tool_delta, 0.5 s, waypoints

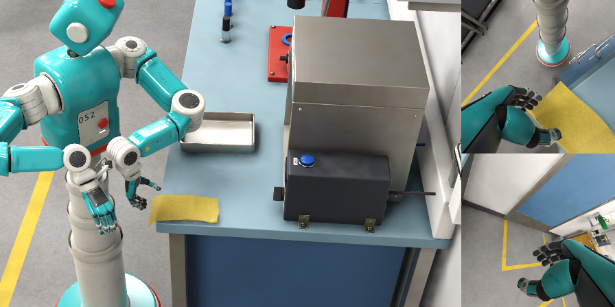R -247 1216 1123, 0 100 0, 65 0 -76, 34, tips 10 9 82, 14 52 83, 3 53 83, -8 53 80, -18 55 72. L -167 1286 1279, 74 66 12, 66 -75 10, 43, tips 10 -4 82, 14 -57 83, 2 -57 83, -8 -58 80, -18 -59 72. Camera 2215, 2 67 74, 100 -2 0

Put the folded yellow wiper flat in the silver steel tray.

R495502500499500498499t500500500i500499500m500500500r500499500l500500500 L510480491487481514501t500501500i500499500m500500500r500499500l500499500
